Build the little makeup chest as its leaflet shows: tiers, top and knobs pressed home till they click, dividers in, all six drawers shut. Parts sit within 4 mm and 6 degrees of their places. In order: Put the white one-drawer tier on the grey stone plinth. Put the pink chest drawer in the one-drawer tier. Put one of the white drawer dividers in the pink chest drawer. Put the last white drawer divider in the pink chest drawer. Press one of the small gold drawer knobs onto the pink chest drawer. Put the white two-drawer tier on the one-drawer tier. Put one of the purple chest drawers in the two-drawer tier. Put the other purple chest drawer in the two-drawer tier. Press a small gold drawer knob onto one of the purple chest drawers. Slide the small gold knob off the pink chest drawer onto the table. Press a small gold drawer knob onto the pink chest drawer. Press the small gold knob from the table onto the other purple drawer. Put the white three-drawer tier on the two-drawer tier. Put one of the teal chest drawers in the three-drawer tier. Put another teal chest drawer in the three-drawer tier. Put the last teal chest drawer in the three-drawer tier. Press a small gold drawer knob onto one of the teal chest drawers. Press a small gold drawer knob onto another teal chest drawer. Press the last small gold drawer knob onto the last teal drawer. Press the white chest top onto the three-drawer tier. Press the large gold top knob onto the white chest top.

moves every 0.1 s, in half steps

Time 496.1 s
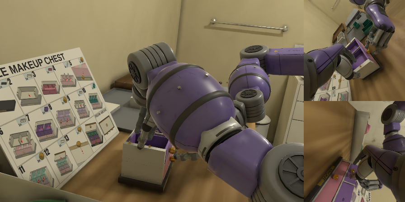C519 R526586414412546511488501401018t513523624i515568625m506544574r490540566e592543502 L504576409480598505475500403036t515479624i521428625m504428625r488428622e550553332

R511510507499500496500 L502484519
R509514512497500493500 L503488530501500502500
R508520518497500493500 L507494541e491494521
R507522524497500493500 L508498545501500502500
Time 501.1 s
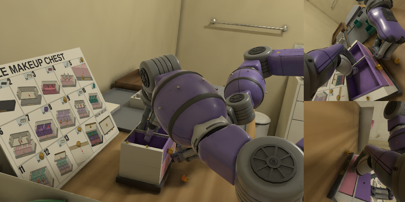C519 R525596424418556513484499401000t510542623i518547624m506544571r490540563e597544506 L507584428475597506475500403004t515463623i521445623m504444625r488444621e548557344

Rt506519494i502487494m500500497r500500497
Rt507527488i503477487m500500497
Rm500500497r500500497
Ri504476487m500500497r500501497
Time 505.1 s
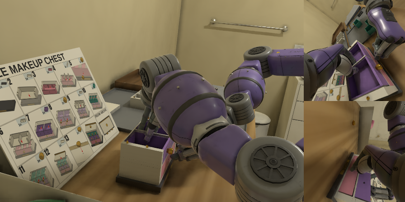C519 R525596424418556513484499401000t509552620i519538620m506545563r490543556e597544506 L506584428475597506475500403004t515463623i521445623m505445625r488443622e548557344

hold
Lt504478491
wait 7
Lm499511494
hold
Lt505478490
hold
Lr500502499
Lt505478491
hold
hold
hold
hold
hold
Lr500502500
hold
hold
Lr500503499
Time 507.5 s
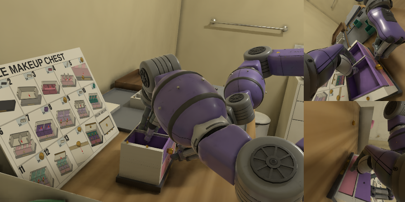C519 R525596424418556513484499401000t509552620i519538620m506545563r490543556e597544506 L507584428475597506475500403004t515464623i521445623m503445625r487444622e548557344

hold
hold
Lm502511494r501503499
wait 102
Li500505498
hold
hold
Li499506498m501512494
hold
hold
hold
Lt504478491
hold
hold
hold
hold
hold
hold
hold
hold
hold
hold
hold
hold
hold
hold
hold
hold
hold
hold
hold
hold
hold
hold
hold
hold
hold
hold
hold
hold
hold
hold
hold
Lt505478491
hold
hold
hold
hold
hold
hold
hold
hold
hold
hold
hold
Lt504478491
hold
hold
hold
hold
hold
hold
hold
hold
hold
hold
hold
hold
hold
hold
hold
hold
hold
hold
hold
hold
hold
hold
hold
hold
hold
hold
hold
hold
hold
Lt505478491
hold
hold
hold
hold
hold
hold
hold
hold
hold
hold
hold
hold
hold
hold
hold
hold
Li500506497
hold
hold
Li500505498
hold
hold
hold
hold
hold
hold
hold
hold
hold
hold
hold
Lt504479491m500512493
hold
hold
Li500505498m501511494r500503499
hold
hold
hold
Lr500504499
hold
hold
hold
Lr501504498
hold
hold
hold
hold
hold
hold
hold
hold
hold
hold
hold
hold
hold
hold
hold
hold
hold
hold
hold
hold
hold
hold
hold
hold
hold
hold
hold
hold
hold
Lt504478491
hold
hold
hold
hold
hold
hold
hold
hold
hold
hold
hold
hold
hold
hold
hold
hold
hold
hold
hold
hold
hold
hold
hold
hold
hold
hold
hold
hold
hold
hold
hold
hold
hold
hold
hold
hold
hold
hold
hold
hold
hold
hold
hold
hold
hold
hold
hold
hold
hold
hold
hold
hold
hold
hold
hold
hold
hold
hold
hold
hold
R504498499t508514494i502490495m500499500 Lt503488496i500503499m500506497r500502499
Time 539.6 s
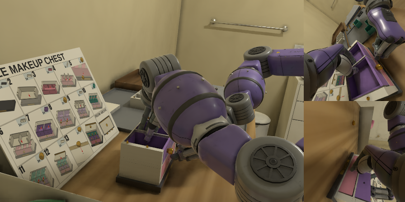C519 R525596424418556513484499401000t509552620i519538620m506545563r490543556e597544506 L507584429475597506475500403004t515464623i521445623m504445625r487444622e548557344

R507498497t507500500i499504501m500498503r500499504 Lt500499500i500501500m500501500r500501500
R511494496t506482504i497522505m500497506r500497507 Lt500501500i500499500m500499500r500499500
R517492496t505474504i496526505m500499506r500497507 Lt500501500i500498500m500498500r500498500
R521490497i496526505r500499506 Lt500501500i500497500m500498500r500497500
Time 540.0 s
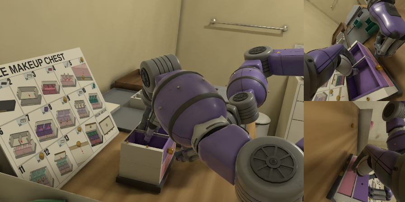C519 R528595424418556513484499401000t510537623i517555624m506543569r490540563e597544507 L507584429475597506475500403008t514467624i521443623m504443625r487443622e548557344

R523490499t507481504i497522504m500500503 Lt501502499i500497500m500497499r500497500
R515492499m500500502 Lt501508500i500490501m500489500r500491500
Rm500500502r500500501 Lt501509500i500490501m500489500r500491500
Rm500500502 Lt500506501i500492502r500491500
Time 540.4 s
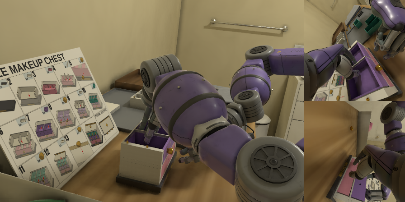C519 R530593424418556513484499401015t515525625i515568625m506543572r490540566e598544508 L507584429475597506476500403026t515474623i521433624m504433625r487434622e548558344

Rm500500502
R500500502m500500502 Lt500501501m500499500
R502492509 Li500499500
R506482518
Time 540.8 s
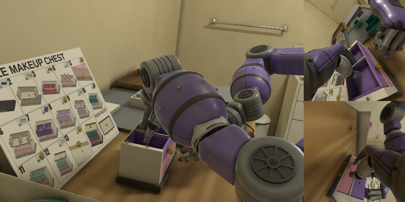C519 R530592425418556513484499401015t515525625i515568625m506543574r490540566e599543508 L507584429475597506476500403030t515476625i521431625m504431625r487430622e548558344

R512474527
R517470535e529468527
R518468539496502499500
R518470539495506497500
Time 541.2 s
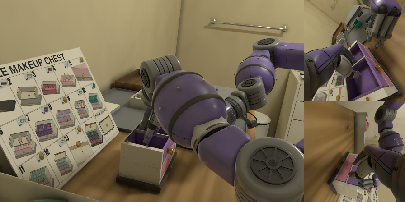C519 R534586432419557513482497402015t515525625i515568625m506543574r490540566e605537514 L507584429475597506476500403030t515476625i521431625m504431625r487430622e548558344

R517474541491510494500
R514480544488512491500
R513486550482516488500
R511490552478518487500
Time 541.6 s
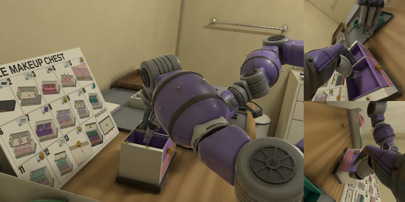C519 R538582442424564514472488405015t515525625i515568625m506543574r490540566e615534520 L507584429475597506476500403030t515476625i521431625m504431625r487430622e548558344

R509492549477520484500e547488519
R509494549477522484500
R509494551477524484500
R509496549477522484500
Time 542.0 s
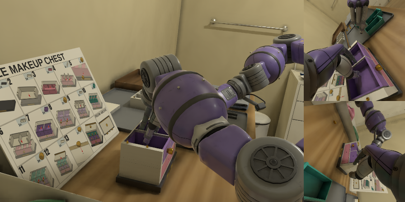C519 R540581453435574514455476414015t515525625i515568625m506543574r490540566e626532524 L507584429475597506476500403030t515476625i521431625m504431625r487430622e548558344

R508494553477522482500
R508494555477522482500
R509496558477522484500
R512498562475524484500
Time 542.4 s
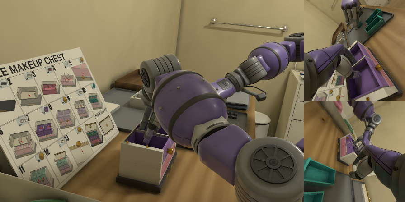C519 R543581465446584509439469428015t515525625i515568625m506543574r490540566e636530526 L507584429475597506476500403030t515476625i521431625m504431625r487430622e548558344

R512500562477522484500
R512500562477522484500
R511500566477522484500
R511500568475522482500
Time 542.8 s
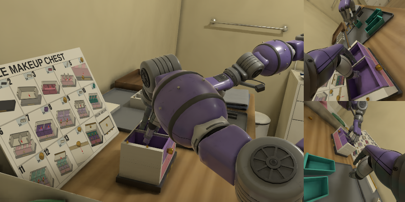C519 R546581478457590502424465445015t515525625i515568625m506543574r490540566e647529527 L507584429475597506476500403030t515476625i521431625m504431625r487430622e548558344

R511500566477522482500
R511500568477522484500
R511500568475522484500
R511500568475524484500
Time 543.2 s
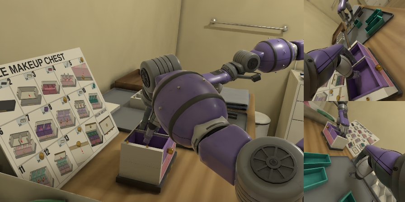C519 R549581492468594491413467465015t515525625i515568625m506543574r490540566e654529526 L507584429475597506476500403030t515476625i521431625m504431625r487430622e548558344

R511500568477524482500
R510502570477522482500
R509502570475522484500
R509502568475522484500
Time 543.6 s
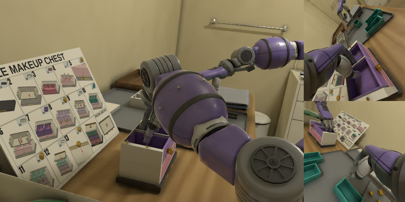C519 R551581507477595478405473485015t515525625i515568625m506543574r490540566e658530526 L507584429475597506476500403030t515476625i521431625m504431625r487430622e548558344

R509502566477522484500
R509504566477522482500
R510510562477522484500
R511514558479522485500
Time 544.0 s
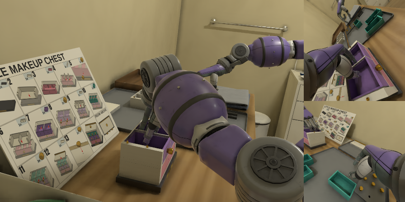C519 R554583520483592465401484505015t515525625i515568625m506543574r490540566e658530526 L507584429475597506476500403030t515476625i521431625m504431625r487430622e548558344

R513522552479520485500
R513528550479520485500e487496503
R514536546479522485500
R511538542479522485500
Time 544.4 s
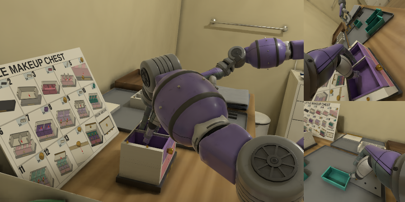C519 R557589530487587453403497522015t515525625i515568625m506543574r490540566e656530526 L507584429475597506476500403030t515476625i521431625m504431625r487430622e548557344

R509534533482516488500
R505520524490510491500
R504510511
hold
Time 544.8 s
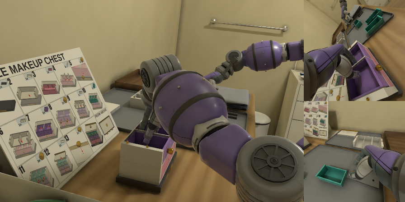C519 R558593534488584447404504528015t515525625i515568625m506543574r490540566e653530527 L507584429475597506476500403030t515476625i521431625m504431625r487430622e548557344

R500500500
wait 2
R500508500500502500500
R500516500
R502522500
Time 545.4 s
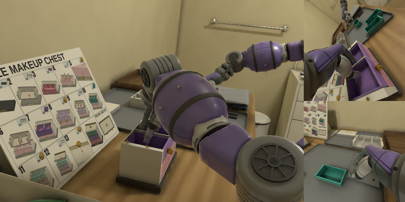C519 R558594534488584447404504529015t515525625i515568625m506543574r490540566e653531527 L507584429475597506476500403030t515476625i521431625m504431625r487430622e548557344

R502524500500500502500
R502524499
R500520498
R500516500
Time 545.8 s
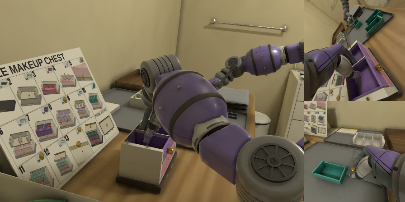C519 R559599533487584447404503529015t515525625i515568625m506543574r490540566e652532527 L507584429475597506476500403030t515476625i521431625m504431625r487430622e548557344

R500512500
R500508498
R500504498
hold
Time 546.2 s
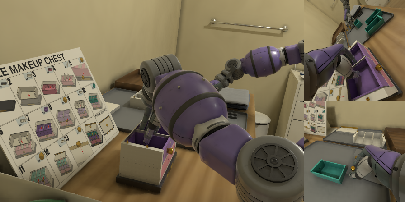C519 R559601533487584447404503529015t515525625i515568625m506543574r490540566e651532527 L507584429475597506476500403030t515476625i521431625m504431625r487430622e548557344

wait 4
Rt500506500i500495500
R498500501
Rt500506500i500495500
Rt500506500i500494500
